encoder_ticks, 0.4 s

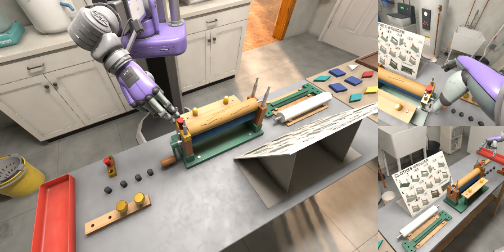R joints -3 99 64 36 -71 -15, 648 166 282, -19 42 -89, 92 40 0, 93, tips 15 -10 122, 24 104 119, 6 105 123, -9 32 78, -18 32 70. Torso joints 654. Base. Camera 991 240 586, -65 -4 -76, 2 100 -7
2018,3169,64,2456,1236,1878,93,15,-10,122,24,104,119,6,105,123,-9,32,78,-18,32,70,654,0,0,2048

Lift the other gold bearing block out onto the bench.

1985,3133,57,2454,1285,1885,93,15,-10,122,24,103,119,6,105,123,-9,31,77,-18,32,71,654,0,0,2048
